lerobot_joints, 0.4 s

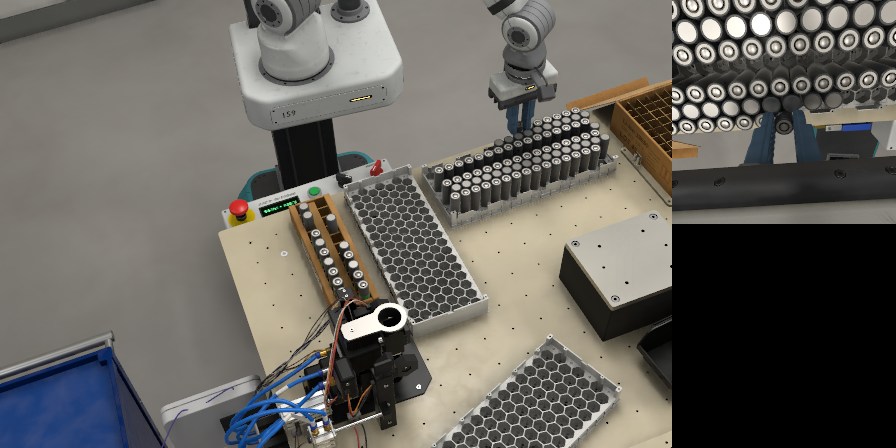R joints -44 29 105 0 46 36, 433 361 81, 0 1 -100, 14 -99 -1, 17. Torso joints 430. Camera 1484 -107 1144, -65 6 -76, 21 97 -9
{"j1.pos": -44.0, "j2.pos": 28.6, "j3.pos": 105.2, "j4.pos": 0.3, "j5.pos": 46.0, "j6.pos": 35.8, "grip.pos": 16, "t1.pos": 430.0}

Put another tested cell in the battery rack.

{"j1.pos": -44.0, "j2.pos": 28.7, "j3.pos": 105.0, "j4.pos": 0.3, "j5.pos": 46.1, "j6.pos": 35.8, "grip.pos": 29, "t1.pos": 430.0}
